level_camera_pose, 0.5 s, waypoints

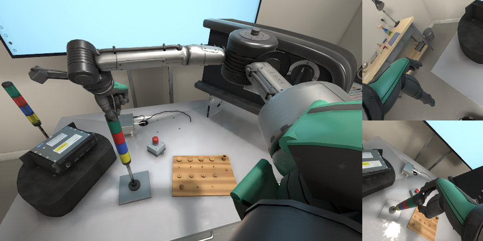R -208 299 405, 0 100 0, -10 0 99, 22, tips 11 29 123, 25 69 126, 6 62 124, -9 41 57, -21 41 52. L -506 469 58, 1 100 -1, 97 -1 -23, 96, tips 15 12 123, 21 -106 124, 4 -106 125, -13 -107 122, -28 -104 102. Base. Head -42 38. Camera 1487, 0 62 79, 100 -1 0
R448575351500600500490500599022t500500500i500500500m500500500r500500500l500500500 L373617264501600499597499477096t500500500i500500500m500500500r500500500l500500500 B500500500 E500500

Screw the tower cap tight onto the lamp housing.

R448574351501600500492500600028t498496500i501500500m500505501r500500501 L374617264
